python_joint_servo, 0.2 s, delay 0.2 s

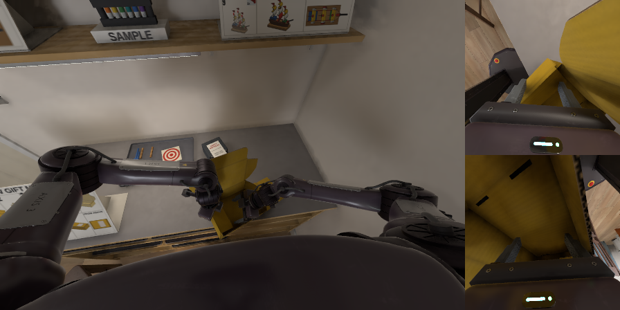R joints 30 50 -78 104 -36 -13 29, 326 -58 860, 4 57 -82, -100 6 0, 90. L joints 72 19 -109 105 -72 -26 58, 331 45 914, 5 4 -100, 88 -48 3, 66. Torso joints 886. Base. Head -9 54. Camera 127 -12 1587, 57 -9 -82, -15 -99 0
right.servo_j([0.524, 0.878, -1.354, 1.811, -0.622, -0.226, 0.513])
right.gripper.move(0.090)
left.servo_j([1.254, 0.333, -1.906, 1.840, -1.260, -0.462, 1.005])
left.gripper.move(0.066)
torso.move(0.886)
base.move(0.000, 0.000, 0.000)
head.move(-0.150, 0.950)

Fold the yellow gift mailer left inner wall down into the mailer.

right.servo_j([0.524, 0.878, -1.355, 1.812, -0.620, -0.226, 0.511])
left.servo_j([1.298, 0.291, -1.962, 1.858, -1.243, -0.472, 0.812])
